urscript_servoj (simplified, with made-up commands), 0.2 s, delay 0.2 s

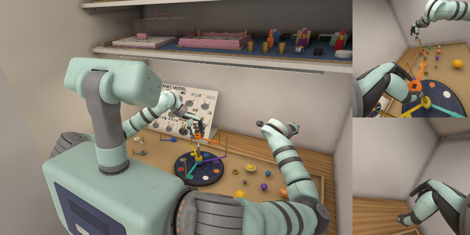R joints 51 44 -28 91 35 -86 102, 670 -296 201, 52 6 -85, 71 -58 40, 35, tips 13 6 104, 13 71 105, 5 37 62. L joints 57 33 -26 96 102 -99 50, 506 47 199, -26 -29 -92, -76 65 1, 17, tips 12 -19 104, 13 -58 105, 5 -38 52. Torso joints 299. Base. Camera -220 -345 737, 72 50 -48, 54 -84 -6
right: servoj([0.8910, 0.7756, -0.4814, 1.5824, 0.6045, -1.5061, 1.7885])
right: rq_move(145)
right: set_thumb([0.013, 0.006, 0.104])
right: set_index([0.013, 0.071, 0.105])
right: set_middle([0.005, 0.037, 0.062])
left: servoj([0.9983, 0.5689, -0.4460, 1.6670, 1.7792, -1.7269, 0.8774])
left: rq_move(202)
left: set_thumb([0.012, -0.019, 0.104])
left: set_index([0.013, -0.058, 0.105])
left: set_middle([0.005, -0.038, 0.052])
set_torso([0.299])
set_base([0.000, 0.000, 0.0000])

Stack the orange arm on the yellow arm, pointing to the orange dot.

right: servoj([0.8905, 0.7762, -0.4810, 1.5833, 0.6053, -1.5060, 1.7883])
right: rq_move(144)
right: set_index([0.013, 0.072, 0.105])
left: servoj([0.9752, 0.5345, -0.4491, 1.6343, 1.7654, -1.7020, 0.7866])
left: rq_move(250)
left: set_thumb([0.016, -0.054, 0.089])
left: set_index([0.019, -0.023, 0.088])
